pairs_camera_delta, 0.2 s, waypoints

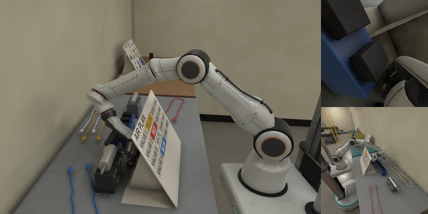R -168 234 1026, -19 98 -5, 98 19 7, 31, tips 22 30 159, 23 103 160, 9 62 105, -14 57 94, -30 56 85. Base. Camera 1509, 3 -91 -41

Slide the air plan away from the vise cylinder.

position x=+5 y=+0 z=+0 rotation rx=+0.1 ry=+0.0 rz=+0.0 grip=-1 thumb thumb_x=+0 thumb_y=+1 thumb_z=+1 index index_x=+0 index_y=+0 index_z=+0 middle middle_x=+0 middle_y=+0 middle_z=+1 ring ring_x=-1 ring_y=+0 ring_z=+0 little little_x=+0 little_y=+0 little_z=+0
